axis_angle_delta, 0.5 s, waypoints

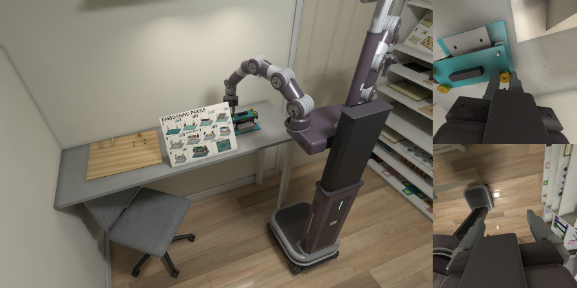R 229 -468 329, 0 -1 -100, 0 -100 1, 94. L 518 372 116, 1 1 -100, 42 91 1, 23. Base. Camera -843 909 1094, 73 -23 -65, -34 -94 -5

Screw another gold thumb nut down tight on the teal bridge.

right position: 0.0 0.0 0.0; rotation: 0.98 -0.07 -0.16 0.3
left position: 0.0 -0.1 -0.1; rotation: 0.00 0.01 -1.00 57.0; gripper: 2.1
base: 0.0 0.1 0.0
